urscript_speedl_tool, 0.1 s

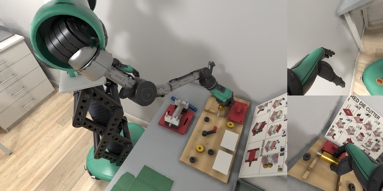R 342 739 621, 16 98 6, 85 -11 -51, 24, tips 15 27 124, 23 67 126, 6 67 125, -10 43 56, -22 42 51. L -175 835 954, 0 100 0, -97 0 -24, 96, tips 15 12 123, 21 -106 124, 4 -106 125, -13 -107 122, -28 -104 102. Base. Camera 1579, -7 72 69, 100 9 0

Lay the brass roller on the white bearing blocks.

speedl(in_tool([-0.007, -0.009, -0.042, 0.00, 0.00, 0.00]), a=5) # right
rq_move(230) # right
set_thumb([0.000, 0.000, 0.000]) # right
set_index([0.000, 0.000, 0.000]) # right
set_middle([0.000, 0.000, 0.000]) # right
set_ring([0.000, 0.000, 0.000]) # right
set_little([0.000, 0.000, 0.000]) # right
speedl(in_tool([0.000, 0.000, 0.000, 0.00, 0.00, 0.00]), a=5) # left
rq_move(0) # left
set_thumb([0.000, 0.000, 0.000]) # left
set_index([0.000, 0.000, 0.000]) # left
set_middle([0.000, 0.000, 0.000]) # left
set_ring([0.000, 0.000, 0.000]) # left
set_little([0.000, 0.000, 0.000]) # left
set_base([0.000, 0.000, 0.00])
